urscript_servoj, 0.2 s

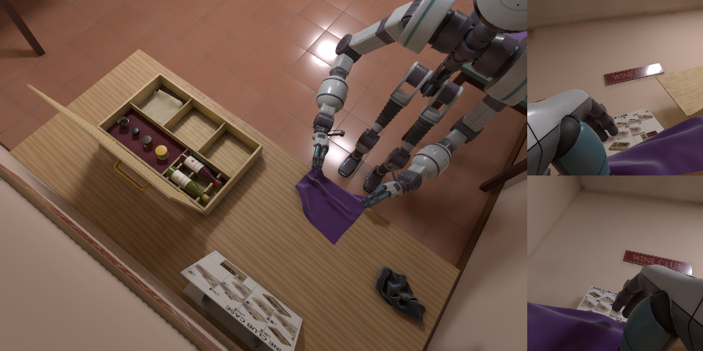R joints 4 30 -8 111 19 16 17, 606 -224 825, 81 40 -42, 47 -1 89, 71, tips 21 12 154, 30 104 155, 6 104 155. L joints 7 7 -13 111 -38 10 53, 612 27 823, 79 -44 -42, -46 1 -89, 69, tips 22 -15 153, 30 -104 155, 6 -105 155. Torso joints 480. Base. Camera 1336 -141 2197, -37 -17 -91, -58 81 8
servoj([0.0653, 0.5172, -0.1429, 1.9339, 0.3310, 0.2718, 0.2990]) # right
rq_move(102) # right
set_thumb([0.021, 0.012, 0.154]) # right
set_index([0.030, 0.104, 0.155]) # right
set_middle([0.006, 0.104, 0.155]) # right
servoj([0.1230, 0.1141, -0.2342, 1.9301, -0.6646, 0.1787, 0.9218]) # left
rq_move(107) # left
set_thumb([0.022, -0.015, 0.153]) # left
set_index([0.030, -0.104, 0.155]) # left
set_middle([0.006, -0.105, 0.155]) # left
set_torso([0.480])
set_base([0.000, 0.000, 0.0000])

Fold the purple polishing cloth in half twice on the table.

servoj([0.0529, 0.5176, -0.1369, 1.9463, 0.3313, 0.2705, 0.2976]) # right
rq_move(115) # right
set_thumb([0.021, 0.014, 0.154]) # right
set_index([0.030, 0.100, 0.155]) # right
set_middle([0.006, 0.099, 0.155]) # right
servoj([0.1130, 0.1165, -0.2358, 1.9448, -0.6666, 0.1740, 0.9228]) # left
rq_move(117) # left
set_thumb([0.022, -0.018, 0.153]) # left
set_index([0.030, -0.100, 0.155]) # left
set_middle([0.006, -0.100, 0.155]) # left
set_base([0.000, 0.000, 0.0001])
